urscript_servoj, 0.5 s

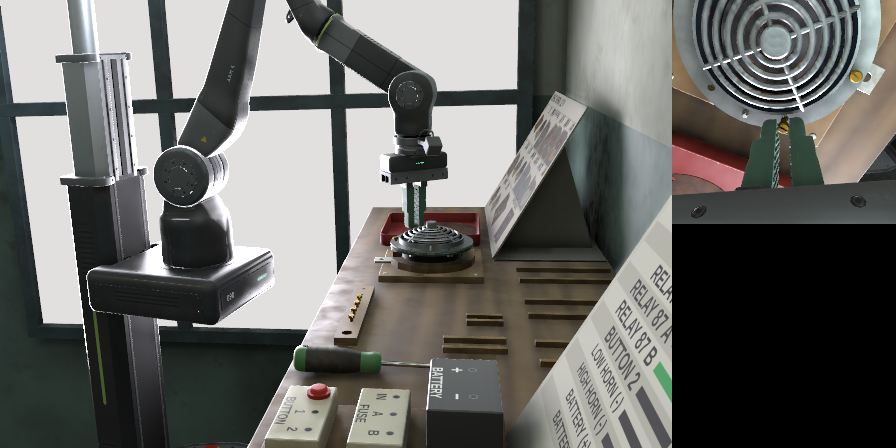R joints -8 32 92 0 56 54, 520 -2 71, 0 0 -100, -73 -69 0, 8. Torso joints 424. Base. Camera 893 -1253 378, -38 90 -23, 92 38 -4
servoj([-0.1374, 0.5516, 1.6071, 0.0027, 0.9832, 0.9470])
rq_move(237)
set_torso([0.424])
set_base([0.000, 0.000, 0.0000])

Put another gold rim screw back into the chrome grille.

servoj([-0.1346, 0.5565, 1.6078, 0.0027, 0.9776, 0.9442])
rq_move(255)
set_base([0.000, 0.000, -0.0001])
